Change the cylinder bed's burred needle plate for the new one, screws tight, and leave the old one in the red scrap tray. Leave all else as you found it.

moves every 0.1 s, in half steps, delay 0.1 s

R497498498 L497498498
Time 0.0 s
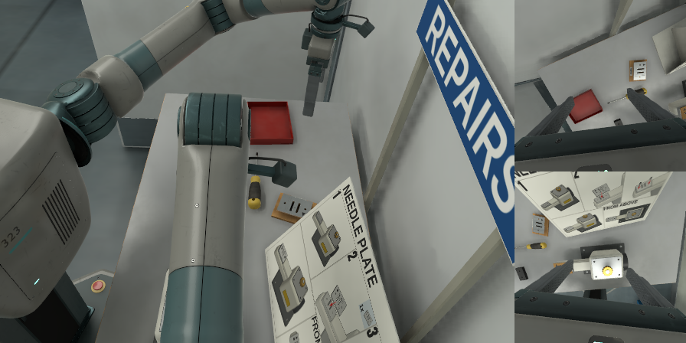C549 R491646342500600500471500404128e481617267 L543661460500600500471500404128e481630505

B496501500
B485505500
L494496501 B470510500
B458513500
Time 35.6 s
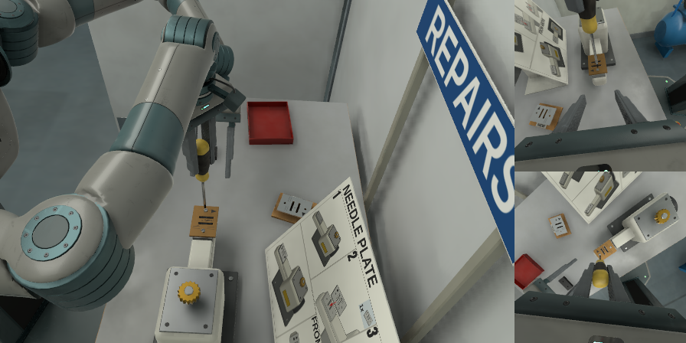C549 R480652393500600500428500431029e454598313 L481688416497574433400500505070e440622533

R498498499500554500500
R498498499500584500500
R497496501500600500500
R497496501500604500500
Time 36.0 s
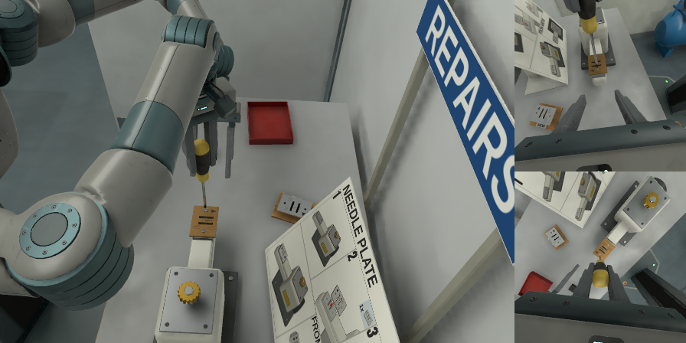C549 R480652393500600500409500458029e454597313 L481688416497574433400500505070e440622533

R497498501500606500500
R498498499500606500500
R498498499500608500500
R495496497501608498500
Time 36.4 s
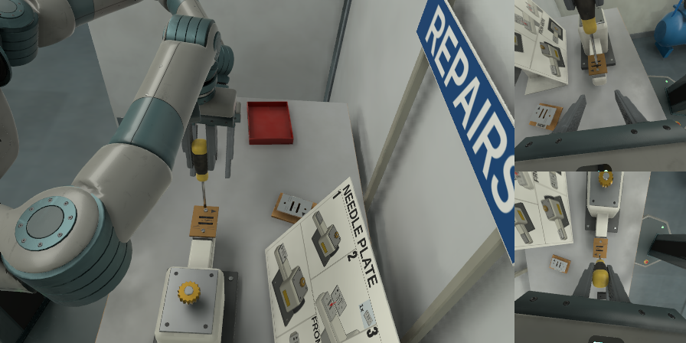C549 R480652393499600500402500520029e454595313 L481688416497574433400500505070e440622533

R495496497501608498500
R494498498501606498500
R498498496502606501500
R499498497502606501500
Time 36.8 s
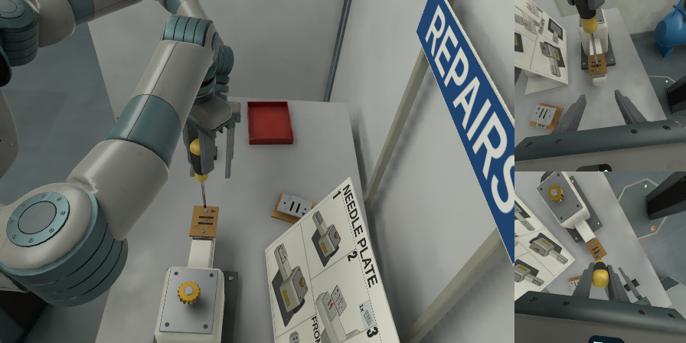C549 R479652393500600500434500575029e453593312 L481687416497574433400500505070e440622533

R498498499500608500500
R497498501500608500500
R497496501500608500500
R497496501500606500500
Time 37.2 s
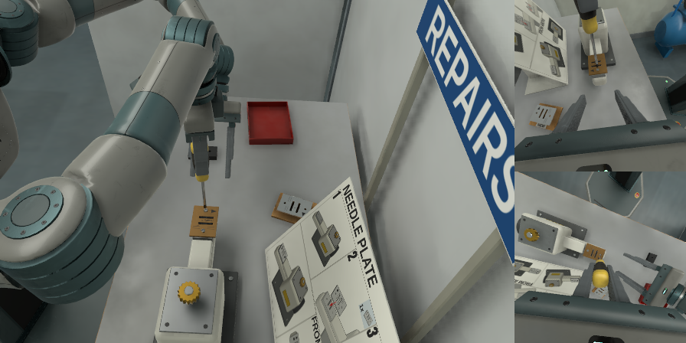C549 R480652393500600501492499600029e453590312 L481688416497574433400500505070e440622533

R498498499500606500500
R497498498500608500500
R496498499500608500500
R497498498500588500500
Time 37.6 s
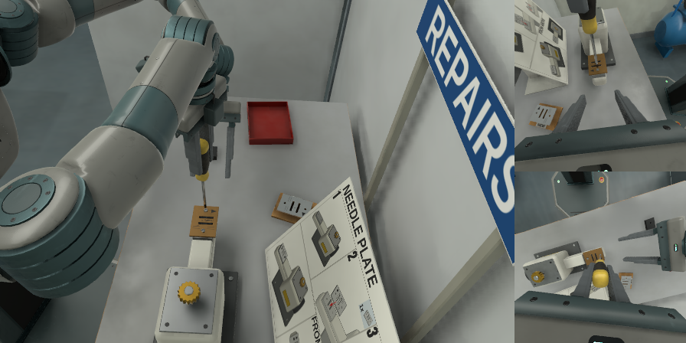C549 R480652394500600501553499585029e452587312 L481688416497574433400500505070e440622533

R498496499500554500500
hold
hold
hold
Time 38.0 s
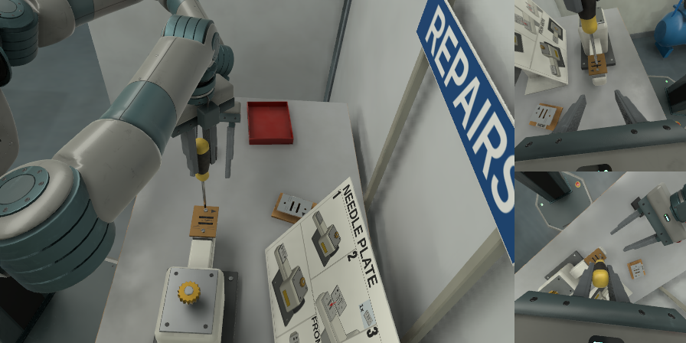C549 R480652394500600500576500564029e452585313 L481688416497574433400500505070e440622533

hold
R497500498
R497502498
R497504498
R498504499
R497504501
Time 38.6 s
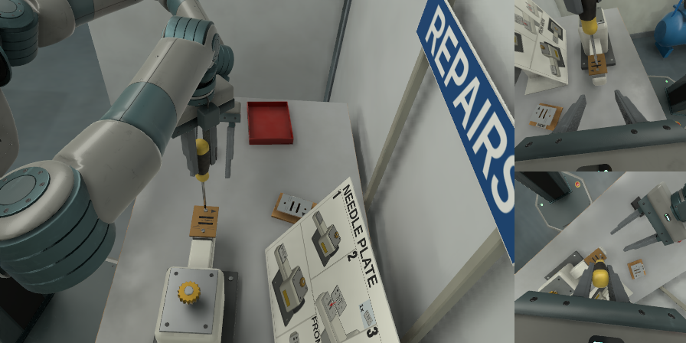C549 R480653394500600500577500564029e452585313 L481688416497574433400500505070e440622533

R497504501
R496504499
R497504498
R497504498
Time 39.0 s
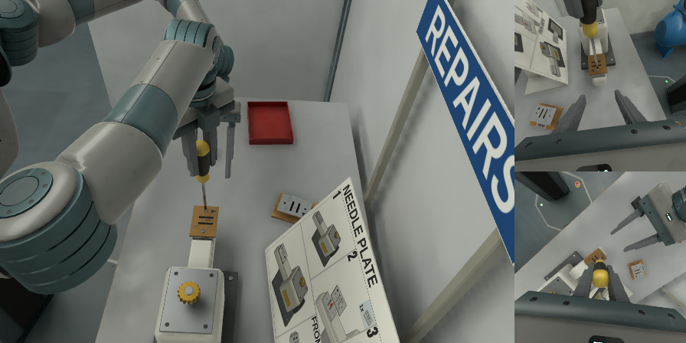C549 R480654394500600500577500564029e452586313 L481688416497574433400500505070e440622533

R498504499
R498504499
hold
R498498499500500500500
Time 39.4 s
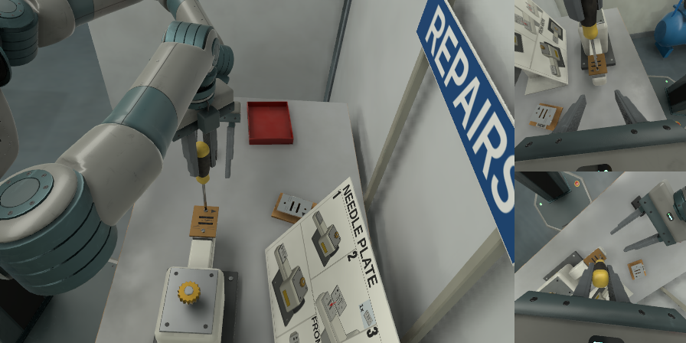C549 R480655394500600501577499564029e452586313 L481687416497574433400500505070e440622533

hold
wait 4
R497498498
hold
hold
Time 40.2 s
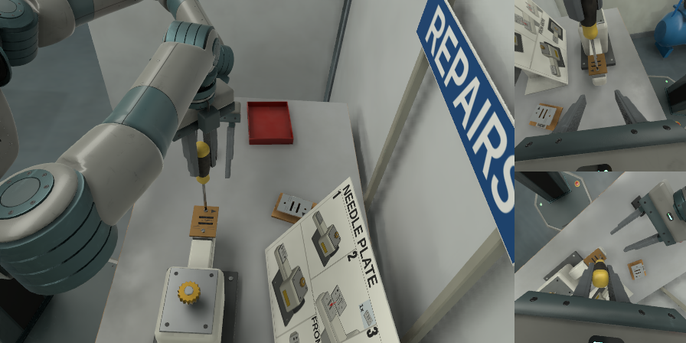C549 R480655394500600500577499564029e452586313 L481688416497574433400500505070e440623533

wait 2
R497500498
hold
R497502498
R497502498500496500500
R497502498500490500500
R500502500499484502500
R500502500499480502500
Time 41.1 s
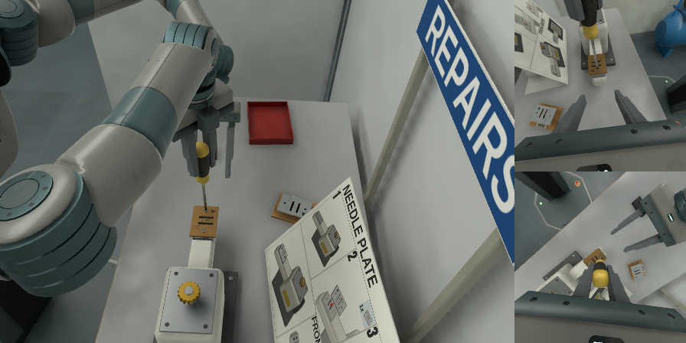C549 R480655394501600501575499566029e452586312 L481687416497574433400500505070e440622533

R497502498500480500500
R498502499500480500500
R498502499500480500500
R497500498500478500500
